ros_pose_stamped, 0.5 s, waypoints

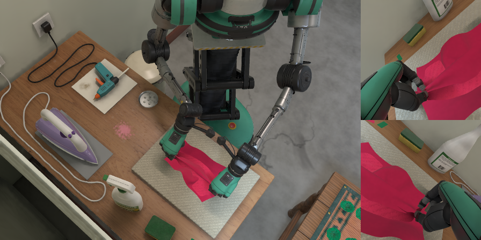R 428 -246 32, 0 -1 -100, 75 -67 0, 0, tips 15 40 122, 17 54 123, 6 45 63, -10 43 56, -22 42 51. L 571 -103 31, 0 -1 -100, -65 76 -1, 0, tips 17 -40 123, 18 -54 124, 6 -45 63, -11 -43 56, -22 -42 51. Camera 880 -322 1260, -44 8 -90, 9 99 5
right_pose: {position: {x: 0.4282, y: -0.2461, z: 0.0324}, orientation: {x: 0.913, y: 0.408, z: -0.001, w: 0.003}}
right_gripper: {position: 0.0000}
right_thumb: {thumb_x: 0.0153, thumb_y: 0.0402, thumb_z: 0.1221}
right_index: {index_x: 0.0166, index_y: 0.0541, index_z: 0.1234}
right_middle: {middle_x: 0.0062, middle_y: 0.0448, middle_z: 0.0632}
right_ring: {ring_x: -0.0099, ring_y: 0.0433, ring_z: 0.0561}
right_little: {little_x: -0.0222, little_y: 0.0417, little_z: 0.0509}
left_pose: {position: {x: 0.5712, y: -0.1027, z: 0.0314}, orientation: {x: 0.345, y: -0.939, z: 0.004, w: 0.002}}
left_gripper: {position: 0.0000}
left_thumb: {thumb_x: 0.0166, thumb_y: -0.0397, thumb_z: 0.1229}
left_index: {index_x: 0.0182, index_y: -0.0540, index_z: 0.1242}
left_middle: {middle_x: 0.0063, middle_y: -0.0454, middle_z: 0.0627}
left_ring: {ring_x: -0.0105, ring_y: -0.0431, ring_z: 0.0558}
left_little: {little_x: -0.0219, little_y: -0.0420, little_z: 0.0513}

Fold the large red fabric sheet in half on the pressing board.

right_pose: {position: {x: 0.4279, y: -0.2454, z: 0.0319}, orientation: {x: 0.913, y: 0.408, z: -0.002, w: 0.005}}
right_gripper: {position: 0.0240}
right_thumb: {thumb_x: 0.0154, thumb_y: 0.0198, thumb_z: 0.1241}
right_index: {index_x: 0.0153, index_y: 0.0737, index_z: 0.1254}
right_middle: {middle_x: 0.0062, middle_y: 0.0437, middle_z: 0.0703}
right_ring: {ring_x: -0.0098, ring_y: 0.0413, ring_z: 0.0632}
right_little: {little_x: -0.0214, little_y: 0.0391, little_z: 0.0568}
left_pose: {position: {x: 0.5710, y: -0.1023, z: 0.0314}, orientation: {x: 0.345, y: -0.939, z: 0.003, w: 0.001}}
left_gripper: {position: 0.0243}
left_thumb: {thumb_x: 0.0149, thumb_y: -0.0194, thumb_z: 0.1239}
left_index: {index_x: 0.0147, index_y: -0.0738, index_z: 0.1252}
left_middle: {middle_x: 0.0063, middle_y: -0.0429, middle_z: 0.0699}
left_ring: {ring_x: -0.0104, ring_y: -0.0409, ring_z: 0.0625}
left_little: {little_x: -0.0209, little_y: -0.0394, little_z: 0.0564}
